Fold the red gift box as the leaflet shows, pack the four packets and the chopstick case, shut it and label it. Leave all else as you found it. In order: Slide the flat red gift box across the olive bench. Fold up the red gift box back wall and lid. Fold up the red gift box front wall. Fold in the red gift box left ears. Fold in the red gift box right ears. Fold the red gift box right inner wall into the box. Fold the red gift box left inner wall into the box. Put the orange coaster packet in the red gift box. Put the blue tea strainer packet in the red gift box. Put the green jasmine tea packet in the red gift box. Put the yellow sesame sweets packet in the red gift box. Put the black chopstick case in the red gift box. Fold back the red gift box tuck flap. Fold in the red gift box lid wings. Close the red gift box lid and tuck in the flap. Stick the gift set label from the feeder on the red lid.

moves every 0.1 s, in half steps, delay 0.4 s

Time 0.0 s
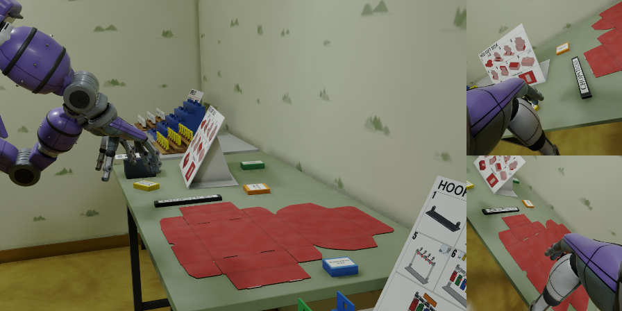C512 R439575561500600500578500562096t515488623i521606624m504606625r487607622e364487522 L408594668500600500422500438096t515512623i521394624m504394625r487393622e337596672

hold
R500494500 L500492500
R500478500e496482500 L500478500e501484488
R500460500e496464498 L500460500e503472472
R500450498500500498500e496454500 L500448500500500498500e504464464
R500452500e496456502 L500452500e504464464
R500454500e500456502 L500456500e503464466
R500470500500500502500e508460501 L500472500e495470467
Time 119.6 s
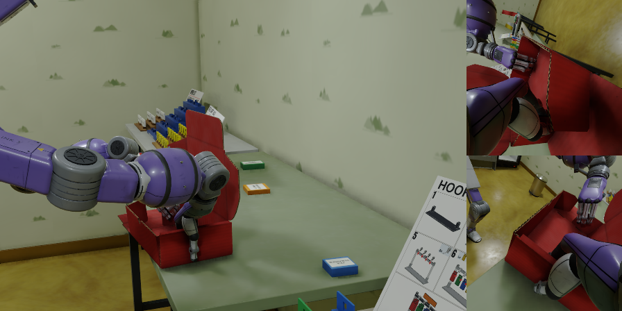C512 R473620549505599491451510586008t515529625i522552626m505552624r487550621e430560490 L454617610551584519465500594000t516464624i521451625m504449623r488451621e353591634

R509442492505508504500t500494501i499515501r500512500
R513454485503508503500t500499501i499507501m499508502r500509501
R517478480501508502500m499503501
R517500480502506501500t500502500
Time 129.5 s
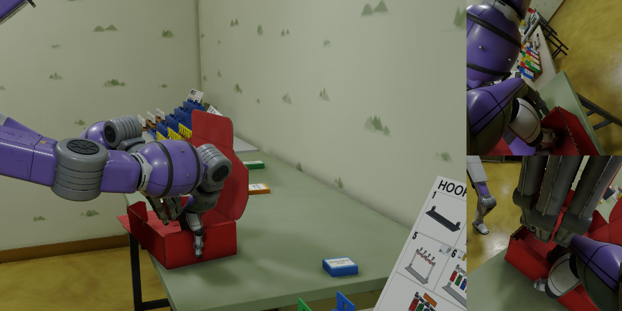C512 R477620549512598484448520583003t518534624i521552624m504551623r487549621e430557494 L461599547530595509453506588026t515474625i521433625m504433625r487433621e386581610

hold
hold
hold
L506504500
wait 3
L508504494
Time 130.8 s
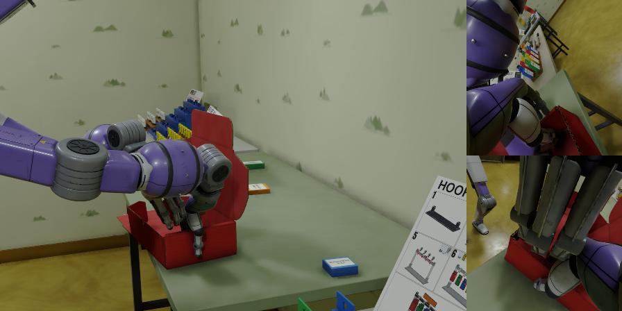C512 R477620549512598484448520583003t518534624i521552624m504551623r487549621e430557494 L462601546530595509453507588026t515474625i521433625m504433625r487433621e386581609

L505516497
L504518499
L504522499i500499501r500499500
L504524501
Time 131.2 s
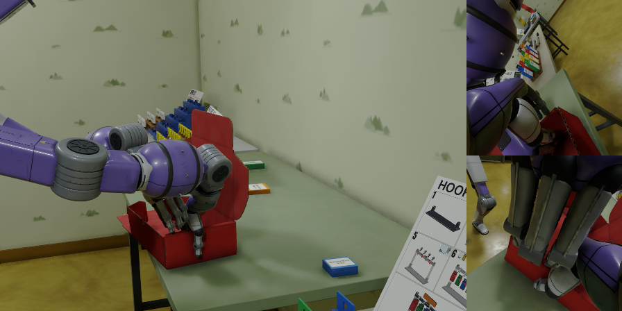C512 R477620549512598484448520583003t518534624i521552624m504551623r487549621e430557495 L463603545531595509453507588026t515474625i521433625m504433625r488433621e386582608

L504524501i501497502
L503524503
Li501495503
Li502494503
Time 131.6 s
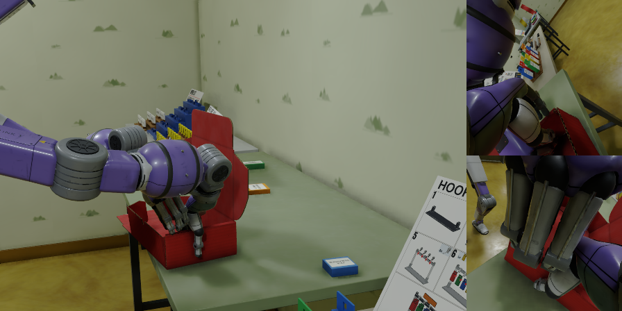C512 R477620549512598484448520583003t518533624i521552624m504551623r487549621e430557495 L463603544532595508453509588025t515474625i520435624m504433625r488432622e386582608

Li502493502r500501500
L505518506
L505510506i502492502
L505502506
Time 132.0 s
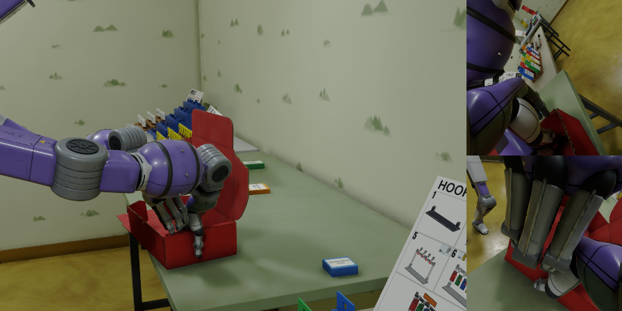C512 R477620549512598484448520583003t518533624i521552624m504551623r487549621e430557495 L463603544532594507453509588024t515474625i520436625m504433625r488432622e386583608

L503496505i502494501
L503500505i501497500
L503506503i499503499
L504512501i498504499
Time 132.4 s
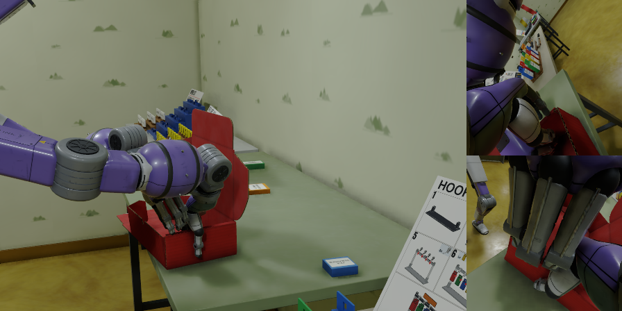C512 R477620549512598484448520583003t518533624i521552624m504551623r487549621e430558495 L463603545531595508453508588027t515474625i522431627m504433625r488432622e386582608

L506514502
L506512502i499503499r500500499
Li500503499
Lr500499500
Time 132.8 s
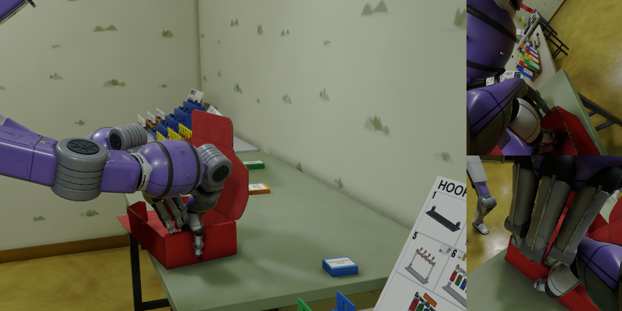C512 R477620549512598484448520583003t518534624i521552624m504551623r487549621e430557495 L463603546531595509453507588027t515474625i522430626m504433625r488432622e386582609

Li500504499
hold
L503500503
L503492503i500505500
L503490505i500506499
L503494505
Li500499500
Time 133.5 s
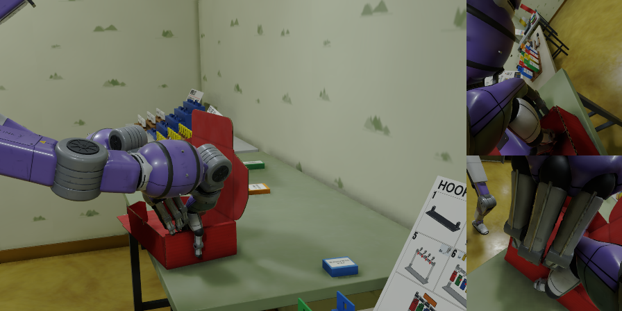C512 R477620549512598484448520583003t518534624i521552624m504551623r487549621e430557495 L463603546531595508453508588027t515474625i521431625m504433625r488432621e386582609

Li500497501
hold
L504502499r500501500
hold
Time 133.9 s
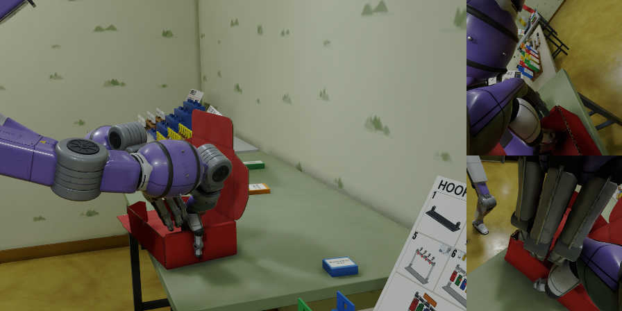C512 R477620549512598484448520583003t518533624i521552624m504551623r487549621e430557495 L462601547531595509453507588024t515474625i521436625m504433625r488432622e386581609

L501504496
L499508496r499500500
L499514496
L501516498
L502518501
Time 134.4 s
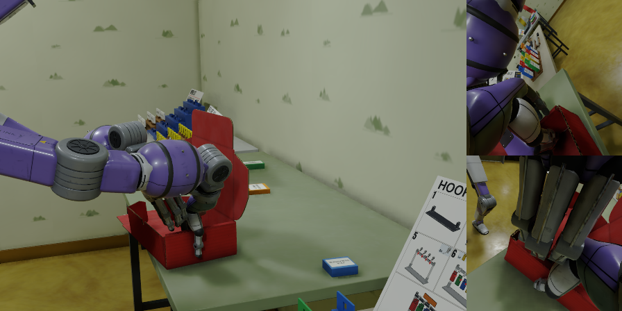C512 R477620549512598484448520583003t518534624i521552624m504551623r487549621e430557495 L462601547531595509453507588026t515474625i521433626m504433625r488432622e386581609

L502522501i501499500r501500500
L502528501
L499534502
L499538504i502497501
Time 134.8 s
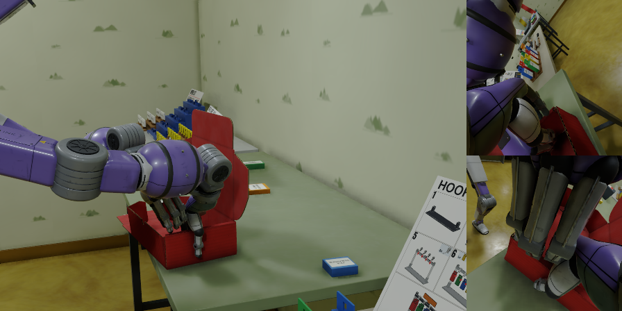C512 R477620549512598484448520583003t518534624i521552624m504551623r487549621e430557495 L462602546531595508453508588025t515474625i520434625m504433625r487432622e385583609

L499544504
Li502496502
hold
Li503495503
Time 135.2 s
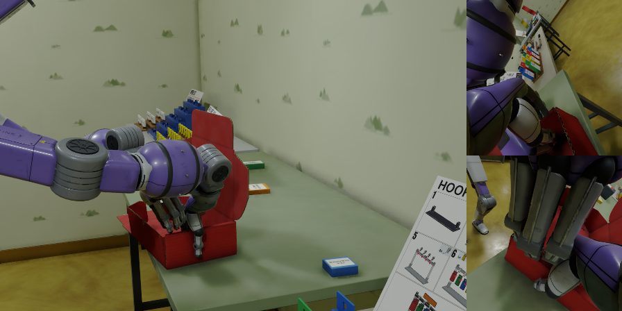C512 R477620549512598484448520583003t518534624i521552624m504551623r487549621e430558495 L462603546533594507453510588025t515474625i520435624m504433625r488432622e384583609

hold
Li503494503
Li504493503
hold
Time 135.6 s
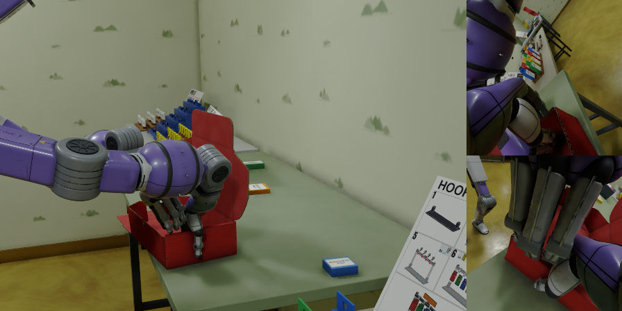C512 R477620549512598484448520583003t518534624i521552624m504551623r487549621e430558495 L462603546534594506453511588025t515474625i520435624m504433625r488432622e384584610

hold
R503516490505500506500t500519493i499491496m500497498r500498499 L500524500t500505500i505486502m500494501r500494500
R502504492512500510500t500501500i500499500m500499500r500499500 L500502500t500511500i505479501m500489501r500489500
R499498496511502512500t500499500i500501500m500501500r500501500 L491478508t500516500i506471499m500484500r500487500
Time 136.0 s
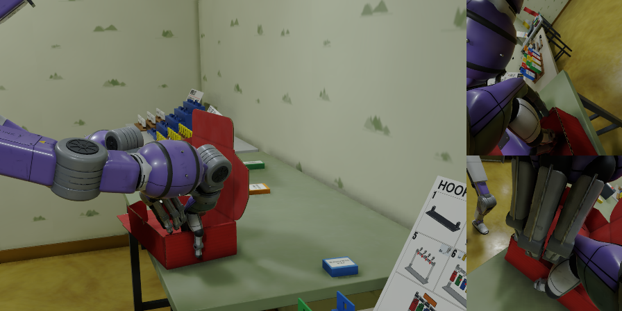C512 R477620549512598484448520583003t518534624i521552624m504551623r487549621e430558495 L462603546534594506453511588025t515474625i520435625m504433625r488432622e384584610

R496494499510502507500t500499500i500502500m500502500r500502500 L480454523503498503500t500518500i505469497m500483500r500485500
R496490501509500505500t500499500i500502500m500503500r500503500 L468440549498490501500t500518500i498486499m500482500r500483500
R498492501505500504500t500498500i500502500m500503500r500503500 L464450564493480502500t500518500i495493500m500482500r500484500
R500496500505500504500t499493499i500511500m500511501r500511500 L471468567489472501500t500517498i495495500m500483500r500481500
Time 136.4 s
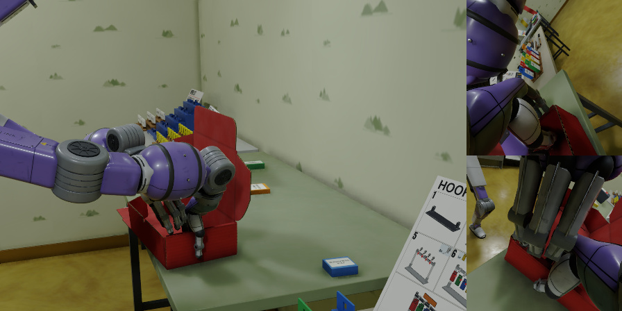C512 R477619548507599489447513584006t518531625i521553625m504552623r487550621e430558494 L461601546530595508453508588050t515483625i525415626m504422626r488422622e385583610

R501498498t498487499i500516500m500514501r500516500 L482482559487468502500
R501500496501500502500t497484500i500520501m500520502r500519501 L485490556487466502500
R501496498501500502500t498484500i500519500m500519501r500520501 L486494554487466502500
R500472500t499484500i500518500m500520500r500521500 L486496552487466502500
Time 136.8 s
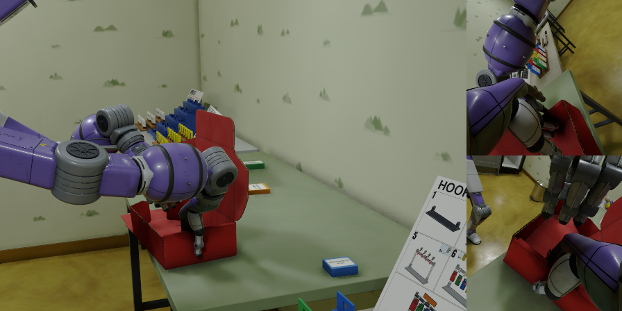C512 R476618549504600495447507585014t518528624i521558625m504557624r487555621e430558493 L454590558530595508442512581093t515507625i522397625m504400626r488401622e381582619

R502442501504500501500t500484500i500518500m500519500r501518501 L484496552487466502500
R502422499505500504500t500486501i500518500m500519500r501518500 L484496554487466502500
R497422503505500504500t500484499i499514500m500518500r500520500 L486496554487466502500
R493438531503504503500i499509500m500512500 L483496555487466502500
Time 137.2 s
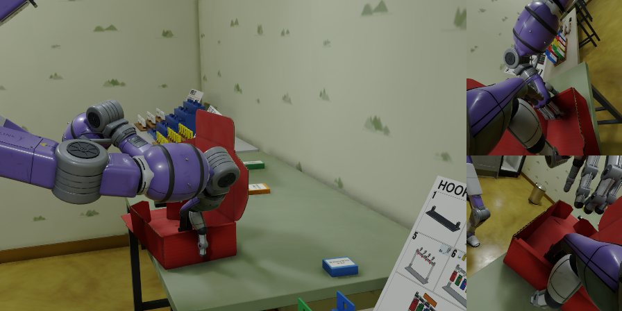C512 R476615548503600496447505585058t515509624i521582625m504581625r487580622e431557493 L451588570527596504424518562096t515512623i521394624m504394626r488393622e373585625

R488464559501510502500i500506499 L481498557487468502500
R484478579500512500500m500502500 L481504563487466502500
R483490583500512500500 L483508562487466502500
R484514573500510500500 L482508566487466502500
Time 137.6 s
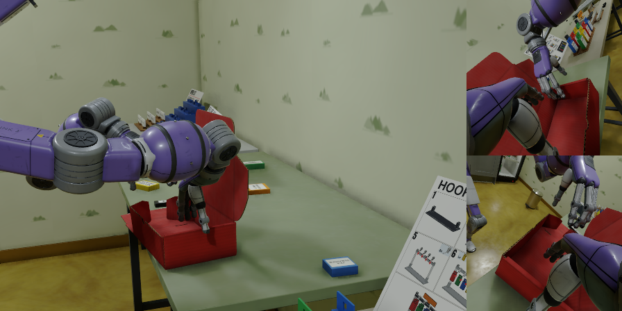C512 R476599551501600500448501585096t515490624i521603625m504604625r488605622e432551491 L448587581525597501410522538096t515512623i521394624m504394626r488393622e366588628

R488544553500508500500 L480508567486466504500
R494570527 L478508566488466505500
R499584510 L477510570488466505500
R500584500 L478512566488468505500
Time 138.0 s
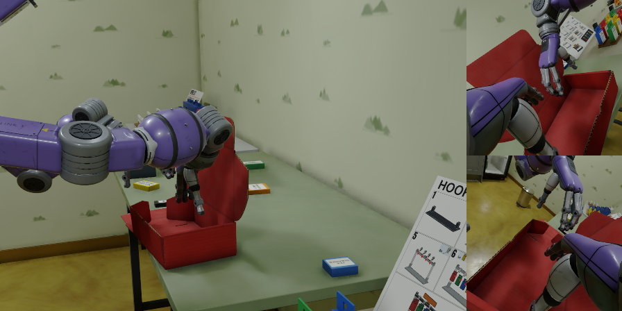C512 R472597567500600499455501590096t515488623i521605624m504606625r487606622e432551499 L444588595524597497404524512096t515512623i521394624m504394626r488393622e357591632

R501580498 L482514566488466505500
R499560498 L488526561487466502500
R499540498 L494542555487466502500
R501530496 L505560537491472503500
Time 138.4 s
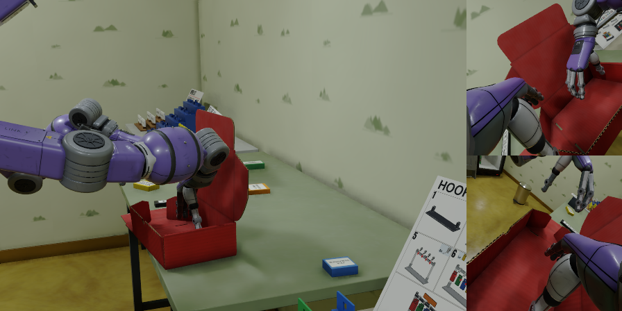C512 R472614571500600499457501590096t515488623i521606624m504606625r487606622e430557505 L439590610522597493403520485096t515512623i521394624m504394626r488393622e349592635

R501528498 L518574516493478504500
R501528498 L530572497495486503500
L535554488498492499500
L524532491
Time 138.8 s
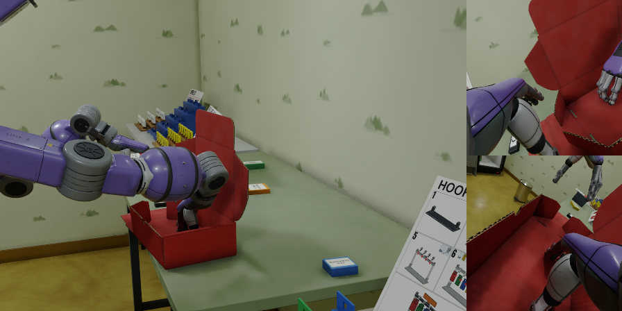C512 R472622571500600500457500590096t515488623i521606624m505606625r487606622e428561508 L437598621522597489409516461096t515512623i521394624m504394626r488393622e343595633

Rm498500502 L509512497500500500500
hold
Rm498500503
Rm497501503
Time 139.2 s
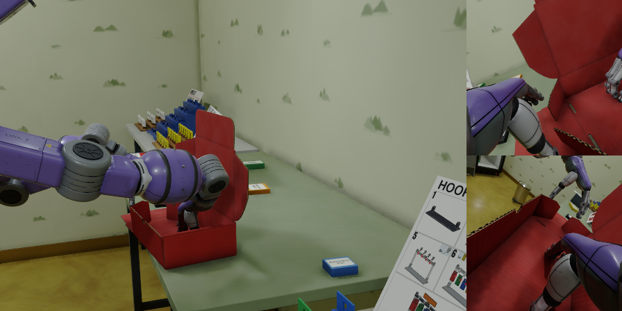C512 R472623571500600503457498590096t516487623i521606624m505606624r487606622e428561508 L443609620522597488412514454096t515512623i521394624m504394626r488393622e344599627

hold
Rt499501500
L501500504
Rm497501502
Rm496501502
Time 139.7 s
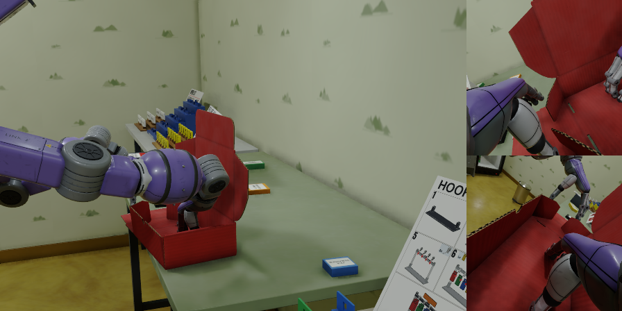C512 R472623571500600503457497590096t516487623i521606624m505606625r487606622e428561508 L443609619522597488412514454096t515512623i521394624m504394626r488393622e344599627

hold
Rt499502501
Rm496501501
hold
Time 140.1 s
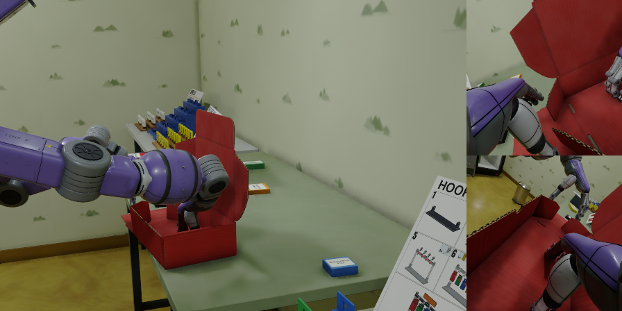C512 R472623571500600504457497590096t515487623i521606624m505606626r487606622e428561508 L443609620522597488412514454096t515512623i521394624m504394626r488393622e344599628

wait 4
Rm496501501
hold
Rt500501500
hold
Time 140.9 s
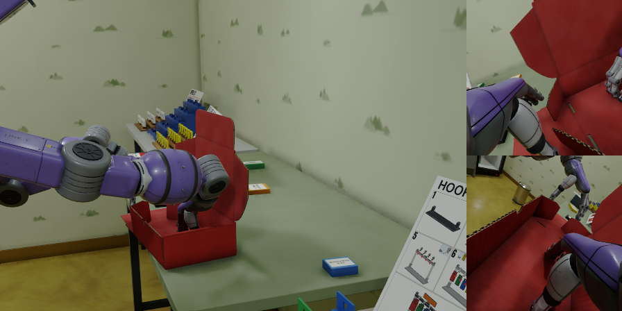C512 R472623571500600503456497590096t515488623i521606624m504606625r487606622e428561508 L443609620522597488412514454096t515512623i521394624m504394626r488393622e344599628

Rm496501501
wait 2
Rt500502500
Rt500503500
hold
Rt500504501m495500501
Rt500505502
hold
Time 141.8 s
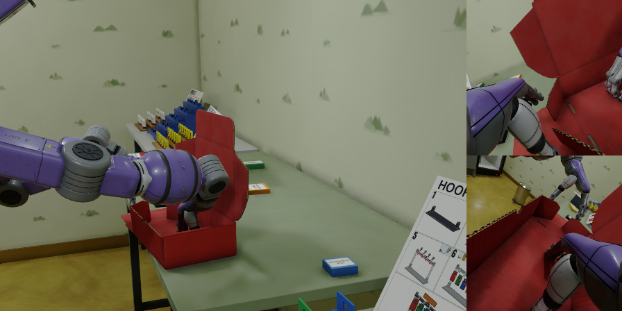C512 R472623570500600503456497590096t515488622i521606624m504607625r487606622e428561508 L443609620522597488412514454096t515512623i521394624m504394626r488393622e344599628

Rt500505501
Rt501504500
hold
Rm496499502
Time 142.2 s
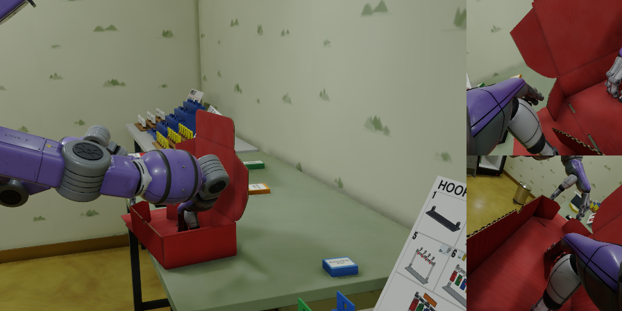C512 R472623570500600503456497590096t515488623i521606624m504607625r487606622e428561508 L443609620522597488412514454096t515512623i521394624m504394626r488393622e344599628

Rt501504501
hold
hold
Rm496499502
Rm496499502 L511508493
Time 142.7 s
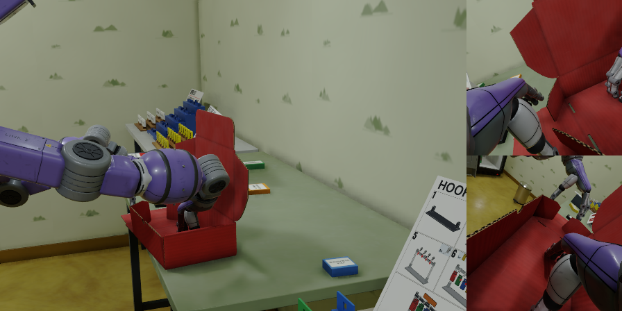C512 R472623570500600503456497590096t515489622i521606624m504607625r487606622e428561508 L443609620522597488412514454096t515512623i521394624m504394626r488393622e344599628

L528516477500504500500
L539522462
L539520453500504500500
L535516446
L536510444
L537506447t502501500
